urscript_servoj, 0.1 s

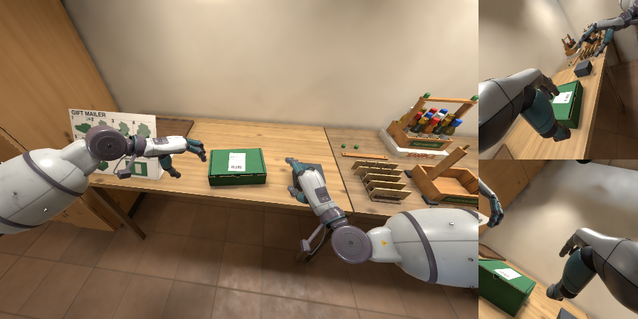R joints 86 74 -114 138 -61 -69 119, 561 -222 987, 84 17 -52, 52 10 85, 55, tips 21 7 153, 21 110 155, 8 54 93. L joints 63 57 -46 117 85 -47 -22, 641 125 990, 16 -28 -95, -41 85 -32, 86, tips 21 -5 154, 30 -111 155, 6 -111 154. Torso joints 487. Base. Head -6 45. Camera 192 -8 1454, 70 -7 -71, -10 -99 0
servoj([1.5015, 1.2981, -1.9829, 2.4073, -1.0577, -1.2043, 2.0789]) # right
rq_move(137) # right
set_thumb([0.021, 0.007, 0.153]) # right
set_index([0.021, 0.110, 0.155]) # right
set_middle([0.008, 0.054, 0.093]) # right
servoj([1.0940, 0.9875, -0.8001, 2.0399, 1.4805, -0.8262, -0.3760]) # left
rq_move(72) # left
set_thumb([0.021, -0.005, 0.154]) # left
set_index([0.030, -0.111, 0.155]) # left
set_middle([0.006, -0.111, 0.154]) # left
set_torso([0.487])
set_base([0.000, 0.000, 0.0000])
set_head([-0.1034, 0.7867])

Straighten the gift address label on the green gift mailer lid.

servoj([1.5105, 1.3343, -1.9785, 2.4162, -1.0522, -1.1634, 2.0920]) # right
rq_move(132) # right
set_thumb([0.021, 0.005, 0.153]) # right
set_index([0.021, 0.112, 0.155]) # right
set_middle([0.008, 0.054, 0.092]) # right
servoj([1.0100, 1.0836, -0.7496, 2.0937, 1.4855, -0.7213, -0.3322]) # left
rq_move(69) # left
set_thumb([0.021, -0.004, 0.154]) # left
set_index([0.030, -0.112, 0.155]) # left
